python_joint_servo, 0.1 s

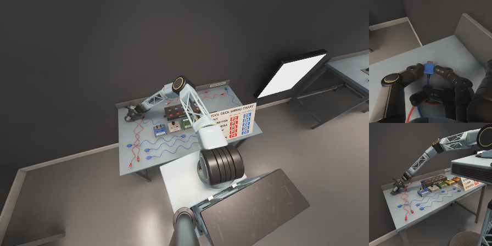R joints 10 92 49 74 32 -2 -17, 880 420 874, 40 65 -64, 84 -55 -4, 21, tips 0 -27 176, 30 126 155, 0 17 174, -30 -24 116. Torso joints 741. Camera 4 176 1878, 49 -21 -85, -40 -92 0
arm.servo_j([0.180, 1.602, 0.864, 1.298, 0.562, -0.033, -0.300])
arm.gripper.move(0.021)
arm.move_thumb(0.000, -0.027, 0.176)
arm.move_index(0.030, 0.126, 0.155)
arm.move_middle(0.000, 0.017, 0.174)
arm.move_ring(-0.030, -0.024, 0.116)
torso.move(0.741)

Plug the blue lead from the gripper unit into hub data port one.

arm.servo_j([0.180, 1.602, 0.864, 1.297, 0.561, -0.031, -0.300])
arm.gripper.move(0.002)
arm.move_thumb(0.000, -0.026, 0.176)
arm.move_middle(0.000, 0.003, 0.168)
arm.move_ring(-0.030, -0.026, 0.120)
